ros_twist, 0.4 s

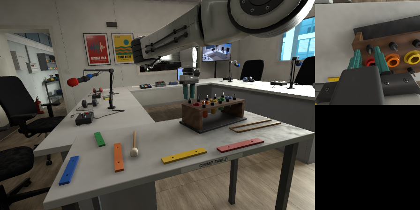R 775 -304 160, 0 0 -100, -22 -98 0, 32. Base. Camera 218 346 340, 77 -59 -25, -62 -78 -6

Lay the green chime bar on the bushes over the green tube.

twist: {linear: {x: 0.070, y: 0.180, z: 0.067}, angular: {x: 0.00, y: 0.00, z: 0.02}}
gripper: {position: 0.044}
cmd_vel: {linear: {x: 0.000, y: 0.000}, angular: {z: 0.000}}
